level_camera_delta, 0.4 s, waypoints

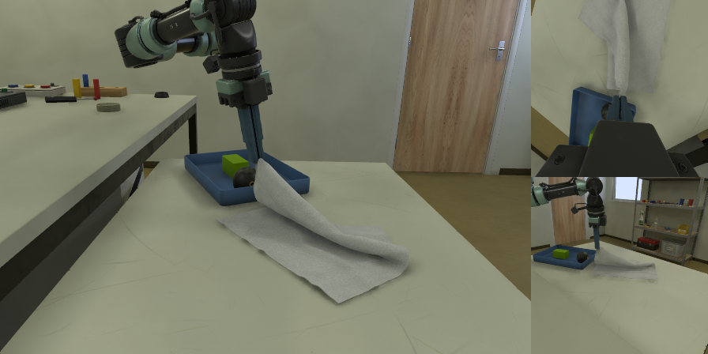R -12 184 678, 17 98 13, -80 21 -57, 2. Camera 1019, 1 32 95, 100 -2 0

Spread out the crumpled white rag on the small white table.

R456553474507500490498
